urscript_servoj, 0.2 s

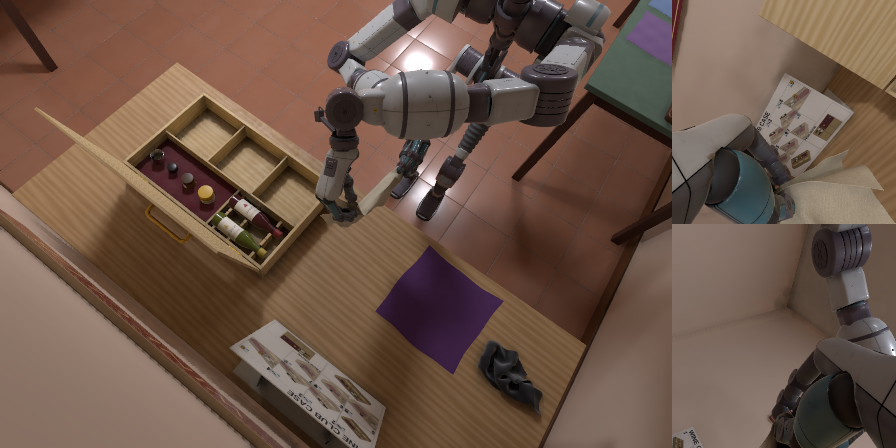R joints 44 33 -43 132 -45 -31 45, 650 16 1134, 96 21 -18, 6 49 87, 0, tips 20 52 151, 30 68 154, 6 67 153. L joints 137 3 -112 61 79 -89 45, 887 -17 1238, -13 52 -84, -99 -7 12, 0, tips 21 -50 152, 30 -69 154, 6 -67 153. Torso joints 480. Base. Camera 1327 168 2197, -37 -18 -91, -59 81 8
servoj([0.7617, 0.5846, -0.7583, 2.3095, -0.7778, -0.5353, 0.7774]) # right
rq_move(255) # right
set_thumb([0.020, 0.052, 0.151]) # right
set_index([0.030, 0.068, 0.154]) # right
set_middle([0.006, 0.067, 0.153]) # right
servoj([2.3936, 0.0562, -1.9592, 1.0638, 1.3829, -1.5597, 0.7830]) # left
rq_move(255) # left
set_thumb([0.021, -0.050, 0.152]) # left
set_index([0.030, -0.069, 0.154]) # left
set_middle([0.006, -0.067, 0.153]) # left
set_torso([0.480])
set_base([0.000, 0.000, 0.0000])

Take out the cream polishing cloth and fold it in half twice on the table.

servoj([0.7218, 0.6085, -0.7298, 2.3288, -0.7319, -0.5231, 0.8374]) # right
set_thumb([0.023, 0.057, 0.150]) # right
set_index([0.030, 0.062, 0.152]) # right
servoj([2.3594, 0.0386, -1.9703, 1.0484, 1.3855, -1.5676, 0.7974]) # left
set_thumb([0.023, -0.059, 0.149]) # left
set_index([0.030, -0.061, 0.151]) # left
set_base([0.000, 0.000, -0.0001])
